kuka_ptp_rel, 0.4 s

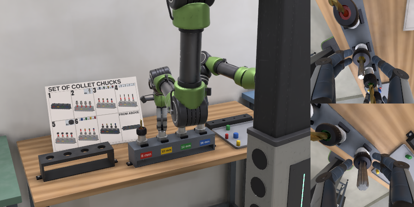R joints -9 8 88 38 -113 71, 470 -98 972, 0 0 -100, 61 -79 0, 47, tips 0 -32 146, 12 32 146, -12 32 146. L joints -17 -2 99 10 -59 164, 498 77 971, 0 0 -100, 86 -51 0, 46, tips 0 32 145, 12 -31 147, -12 -31 146. Torso joints 821. Base. Camera -957 954 1690, 81 -47 -35, -51 -86 -3

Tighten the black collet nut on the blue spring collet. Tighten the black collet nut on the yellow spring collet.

R: PTP_REL {A1 0.14, A2 -0.20, A3 0.27, A4 0.26, A5 0.47, A6 0.91}
R: GRIP(32.3)
R: SET_thumb({thumb_x 0.0, thumb_y 6.6, thumb_z 0.0})
R: SET_index({index_x 0.0, index_y -6.4, index_z 0.0})
R: SET_middle({middle_x 0.0, middle_y -6.5, middle_z 0.0})
L: PTP_REL {A1 0.24, A2 0.09, A3 -0.04, A4 0.75, A5 -0.32, A6 -1.16}
L: GRIP(32.6)
L: SET_thumb({thumb_x 0.0, thumb_y -5.7, thumb_z 0.0})
L: SET_index({index_x 0.0, index_y 7.2, index_z 0.1})
L: SET_middle({middle_x 0.0, middle_y 6.0, middle_z 0.0})
